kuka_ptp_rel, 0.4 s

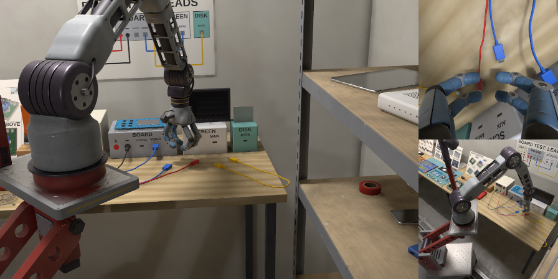R joints -21 52 100 1 28 -77, 752 204 864, -1 1 -100, -12 99 1, 23, tips 18 -20 131, 18 19 131, -18 19 130, -18 -19 130. Torso joints 518. Base. Camera -303 -957 1437, 68 66 -33, 69 -72 -3

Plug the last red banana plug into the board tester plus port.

PTP_REL {A1 1.80, A2 0.74, A3 -1.35, A4 -0.27, A5 0.42, A6 0.68}
